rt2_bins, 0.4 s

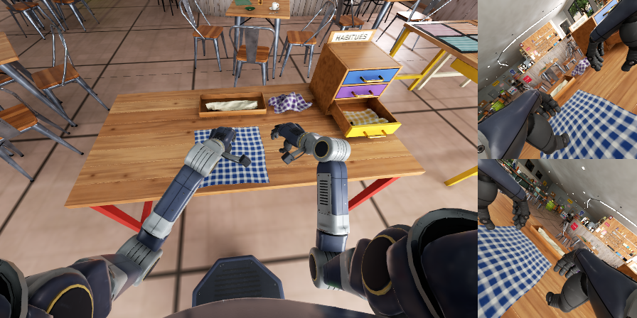R 529 -199 148, 33 12 -94, 88 31 35, 42, tips 15 19 125, 21 75 126, 4 76 126, -13 76 122, -27 78 110. L 531 -16 148, 33 -12 -94, -88 31 -35, 43, tips 15 -18 124, 21 -76 125, 4 -76 125, -13 -77 122, -28 -79 109. Base. Head -6 54. Camera 106 -8 662, 58 -6 -81, -10 -100 0

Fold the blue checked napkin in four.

0 101 141 103 128 126 119 139 128 128 128 128 129 128 128 128 128 128 128 128 128 128 128 100 176 103 127 127 137 135 128 129 128 128 128 128 128 127 128 128 127 128 128 128 128 128 128 128 128 128
